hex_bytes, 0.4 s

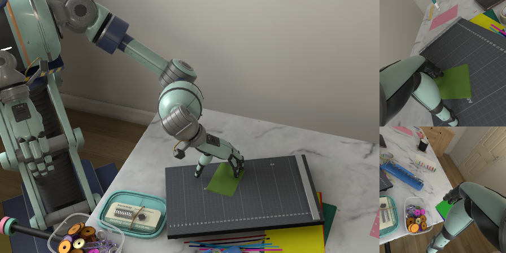R -407 844 853, 0 100 0, 39 0 -92, 96, tips 15 -12 123, 21 106 124, 4 106 125, -13 107 122. L -6 1077 972, -5 100 4, -100 -5 -4, 95, tips 15 9 124, 21 -97 126, 3 -105 125, -12 -104 122. Camera 1891, -5 68 73, 100 8 0

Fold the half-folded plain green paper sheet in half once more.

8007FF8008008008000008008008008008008008008008008008008009917FD7F07FB8047D70648008008007F680980D80E80E808800800800
